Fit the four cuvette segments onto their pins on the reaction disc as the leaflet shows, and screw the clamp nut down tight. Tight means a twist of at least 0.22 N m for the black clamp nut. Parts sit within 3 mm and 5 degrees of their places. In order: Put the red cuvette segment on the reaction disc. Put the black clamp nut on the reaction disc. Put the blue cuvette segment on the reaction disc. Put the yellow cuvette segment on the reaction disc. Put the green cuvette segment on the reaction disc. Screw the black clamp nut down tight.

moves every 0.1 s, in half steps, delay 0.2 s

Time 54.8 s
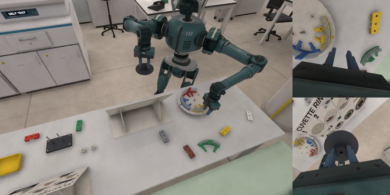C549 R499644437501600501402501518034e474610505 L601706395501600500524500403034e663637434

L501524387497528499500
L501522398497524499500
L503526414497518499500
L502528428497512499500
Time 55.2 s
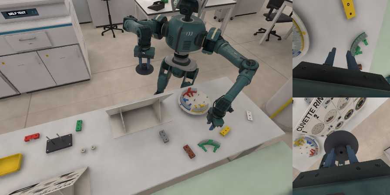C549 R499644437501600501402501518034e474610505 L602710369501600500502500400034e647639426

L502524450
L501514476
hold
hold
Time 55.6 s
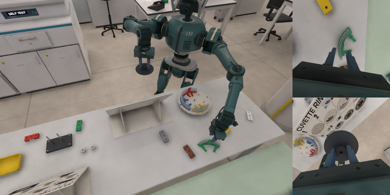C549 R499645437501600501402501518034e474610505 L602715354501600500493500400034e630645422

hold
L504516502500500500500
L505530504
L504536502
